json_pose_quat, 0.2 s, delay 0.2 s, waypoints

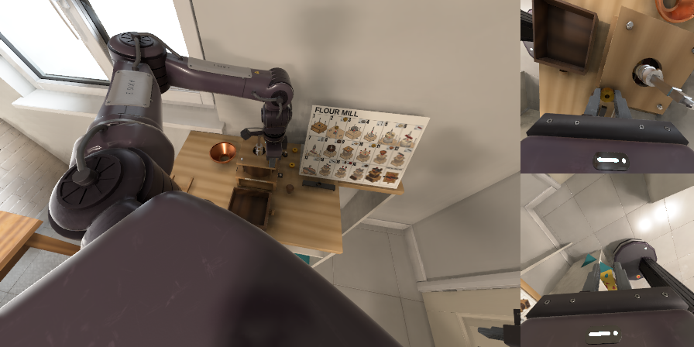R 365 -340 212, 0 0 -100, -99 -17 0, 26. L 446 304 172, 0 0 -100, 72 70 0, 24. Base. Head 43 56. Camera 108 48 719, 41 38 -83, 68 -74 0
{"right": {"position": [0.365, -0.340, 0.212], "rotation": [0.001, 0.764, -0.646, -0.001], "gripper": 0.026}, "left": {"position": [0.446, 0.304, 0.172], "rotation": [0.001, 0.390, 0.921, 0.001], "gripper": 0.024}, "base": [0.000, 0.000, 0.000], "head": [0.743, 0.977]}

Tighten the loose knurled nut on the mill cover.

{"left": {"rotation": [0.001, 0.737, 0.676, 0.000], "gripper": 0.011}}
